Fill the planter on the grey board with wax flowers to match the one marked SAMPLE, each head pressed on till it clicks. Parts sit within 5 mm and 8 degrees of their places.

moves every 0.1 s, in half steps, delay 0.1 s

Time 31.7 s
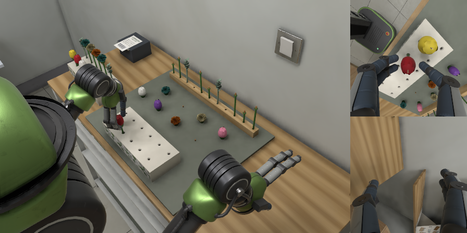C545 R549671360573547550534412533126t500425646i512574647m488574647e455677297 L438696445500600500528500596043t500531645i512471646m488470646e377675373

L500446503
L499420510
L504416534
L510432568
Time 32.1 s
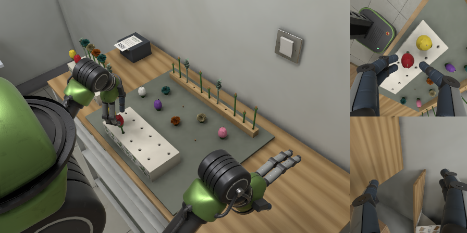C545 R549671360573547550534412533126t500425646i512574647m488574647e455677297 L439687446500600500528500596043t500531645i512470646m488470646e382676378

L515468597
L518506614
L518534620
L518552620
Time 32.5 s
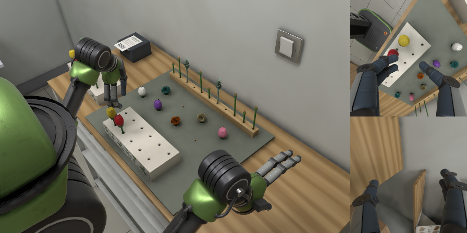C545 R549671360573547550534412533126t500425646i512574647m488574647e455677297 L441683461500600500528501596043t500531645i512470646m488470646e393676391

L518560617
L518564617
L518566617
L520566618
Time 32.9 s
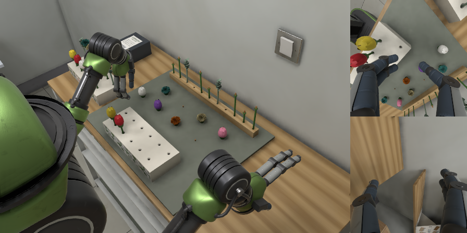C545 R549671360573547550534412533126t500425646i512574647m488574647e455677297 L445692480499600499528501596043t500531645i512470646m488470646e398675400

L520564616
L518562611
L516554599
L513544576
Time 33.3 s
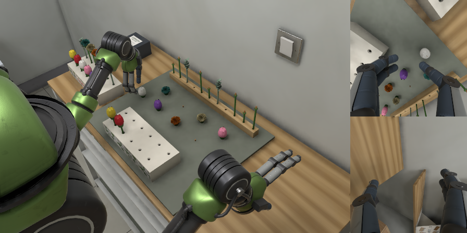C545 R549671360573547550534412533126t500425646i512574647m488574647e455677297 L448703499499600499528501596043t500531645i512470646m488470646e403671412

L510528551
L503516525
hold
hold
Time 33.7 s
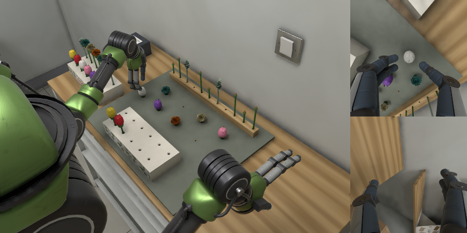C545 R549671360573547550534412533126t500425646i512574647m488574647e455677297 L449707508500600499528501596043t500531645i512470646m488470646e405670416

hold
hold
hold
L500514497
L500528497
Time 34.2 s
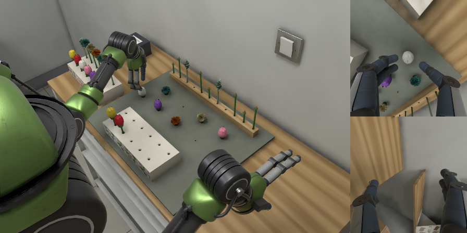C545 R549671360573547550534412533126t500425646i512574647m488574647e455677297 L449708508500600500528500596043t500531645i512470646m488470646e405670416

L500540497
L500544497
L500540497
L500532497t500496500i500504500m500504500
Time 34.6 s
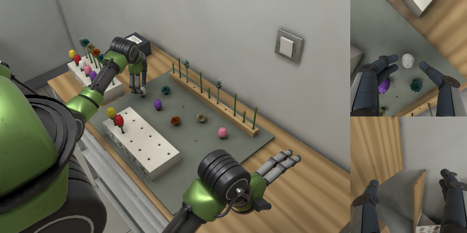C545 R549671360573547550534412533126t500425646i512574647m488574647e455677297 L449715508500600500528500596043t500531645i512470646m488470646e404670415

L500522497t500495500
L499514499i500504500m500504500
Lt500495500i500504500m500504500
Lt500495500i500504500m500504500
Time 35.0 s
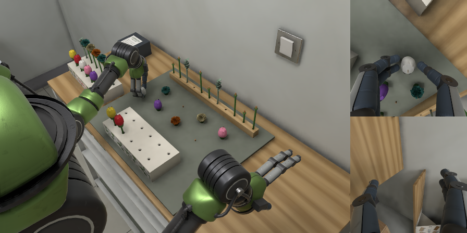C545 R549671360573547550534412533126t500425646i512574647m488574647e455677297 L449718508500600500528500596034t500526645i512475646m488475646e404670415

Li500504500m500504500
Lt500495500i500504500m500504500
Lt500495500i500504500m500504500
Lt500501500i500504500m500499500
L500486497t500499500i500501500m500501500
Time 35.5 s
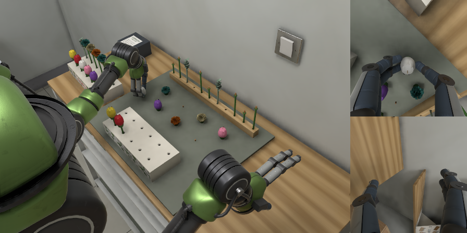C545 R549671360573547550534412533126t500425646i512574647m488574647e455677297 L449718508500600500528500596026t500521646i512479646m488478647e404670415

L500468497t500493498i500504499m500505499
L510438507t500487495i500507497m500509497
L525410521t500489496m500508498
L548398540t500490497i500508498m500509498
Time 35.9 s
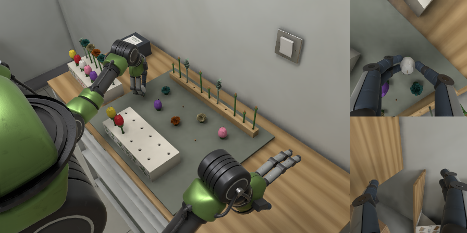C545 R549671360573547550534412533126t500425646i512574647m488574647e455677297 L450713508500600500528500596023t500519645i512480646m488479646e406669417

L568400556i500509498
L585412573t500490497
L597426581m500509497
L601436585t500489496i500509497
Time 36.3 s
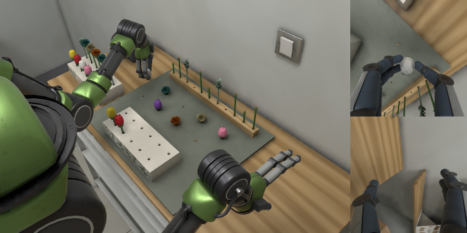C545 R549671360573547550534412533126t500425646i512574647m488574647e455677297 L461698518500600500528500596023t500520645i512480646m488479647e415660430

L601444585t500488496i500510497m500511497
L591456576t500486495i500511496m500511496
L572474561m500512496
L548488540
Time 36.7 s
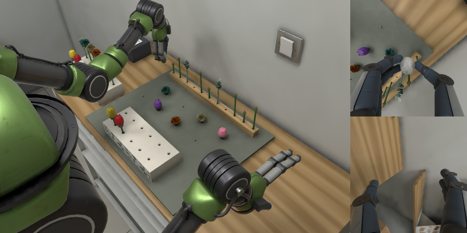C545 R549671360573547550534412533126t500425646i512574647m488574647e455677297 L477690532499600499528501596023t500519645i512480646m488479646e427645444

hold
hold
hold
hold
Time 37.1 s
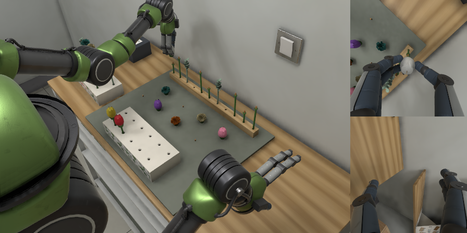C545 R549671360573547550534412533126t500425646i512574647m488574647e455677297 L481689535500600500528500596022t500519645i512480646m488479646e429640446

hold
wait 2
L503510497
L503522497
L503534497
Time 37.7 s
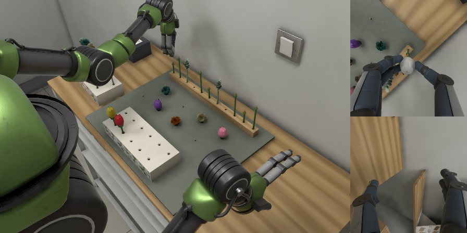C545 R549671360573547550534412533126t500425646i512574647m488574647e455677297 L482690535500600500528500596022t500519645i512480646m488479646e429640446

L501538499
L500536497
L500532497
L497530497
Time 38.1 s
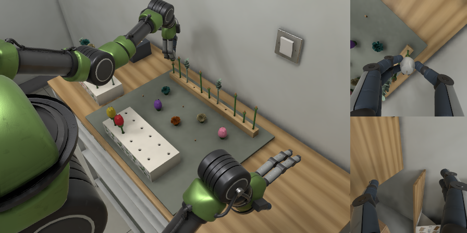C545 R549671360573547550534412533126t500425646i512574647m488574647e455677297 L482696536500600500528500596022t500519645i512480646m488479646e429640446

L494528497
L494520497
L496510499
hold
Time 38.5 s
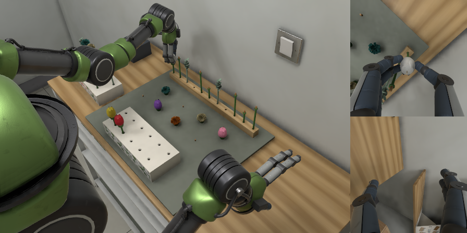C545 R549671360573547550534412533126t500425646i512574647m488574647e455677297 L482700536500600500528500596022t500519645i512480646m488479646e429640446

hold
hold
L497488497
L497468497
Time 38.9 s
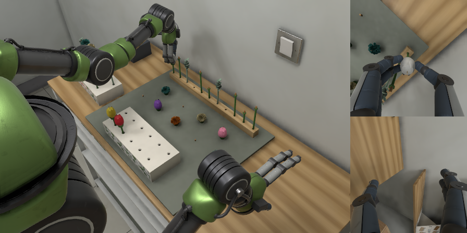C545 R549671360573547550534412533126t500425646i512574647m488574647e455677297 L482700536500600500528500596022t500519645i512481646m488480646e429640446

L497442494
L494420486
L483416454
L473424419
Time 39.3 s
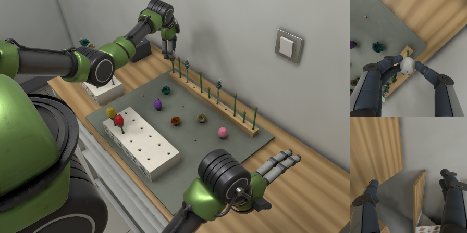C545 R549671360573547550534412533126t500425646i512574647m488574647e455677297 L481691535500600500528500596022t500519645i512480646m488479646e428643445

L463446388
L459464372
L456480364
L456490361
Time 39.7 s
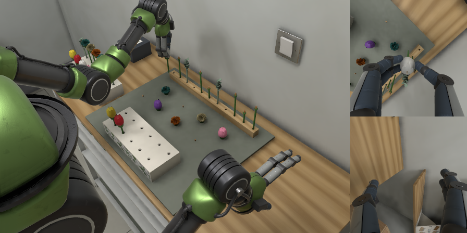C545 R549671360573547550534412533126t500425646i512574647m488574647e455677297 L476683518500600501528499596022t500519645i512480646m488479646e422656432

L453494361
L453496361
L453496361
L453496361
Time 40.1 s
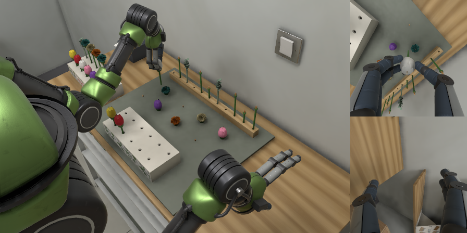C545 R549671360573547550534412533126t500425646i512574647m488574647e455677297 L469682497500600501527499596022t500519645i512480646m488479646e415667417

L453496361
L453496361
L453498361
L453498361
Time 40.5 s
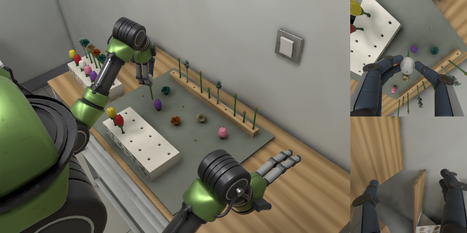C545 R549671360573547550534412533126t500425646i512574647m488574647e455677297 L462681475500600501528499596022t500519645i512480646m488479646e406673403

L453498361
L454496362
L454496365
L456496372
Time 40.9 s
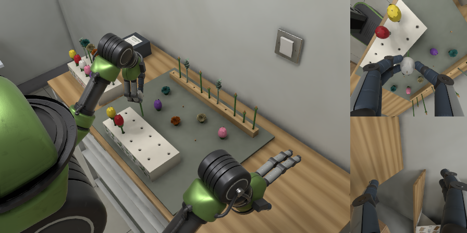C545 R549671360573547550534412533126t500425646i512574647m488574647e455677297 L454681453500600501528499596022t500519645i512481646m488479646e394676389

L464498393
L473498419
L483500451
hold
